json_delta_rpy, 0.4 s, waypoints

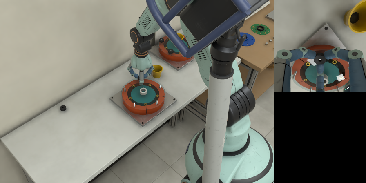R 427 -115 894, -1 0 -100, -99 -16 1, 21, tips 0 -19 132, 16 9 132, -16 9 131. Base. Camera -211 755 1932, 42 -55 -72, -79 -61 1

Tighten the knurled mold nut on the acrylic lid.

{"arm": {"position": {"x": 0.4, "y": -0.3, "z": 0.1}, "rotation": {"roll": 0.0, "pitch": 0.0, "yaw": 0.1}, "grip": 0.19, "thumb": {"thumb_x": 0.0, "thumb_y": -4.5, "thumb_z": 0.2}, "index": {"index_x": 3.5, "index_y": 2.2, "index_z": 0.4}, "middle": {"middle_x": -3.7, "middle_y": 2.3, "middle_z": 0.7}}, "base": {"forward": -0.1, "left": -0.1, "turn_left": 0.0}}
